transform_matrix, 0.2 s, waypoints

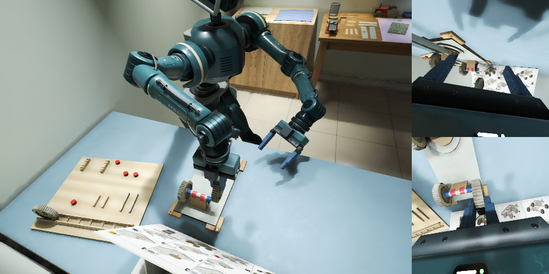R 473 -503 167, -1 0 -100, 94 35 -1, 18. L 497 -250 83, -20 -76 -62, 97 -26 0, 100. Base. Camera 744 -764 712, -54 48 -69, 71 69 -9
right matrix: -0.354 0.935 -0.006 0.473 0.935 0.354 0.001 -0.503 0.003 -0.006 -1.000 0.167; gripper: 0.018
left matrix: 0.164 0.965 -0.204 0.497 0.600 -0.262 -0.756 -0.250 -0.783 0.002 -0.622 0.083; gripper: 0.100
base: 0.000 0.000 0.000

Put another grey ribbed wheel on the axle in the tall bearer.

right matrix: -0.355 0.935 0.003 0.497 0.935 0.355 0.000 -0.495 -0.001 0.002 -1.000 0.133; gripper: 0.010
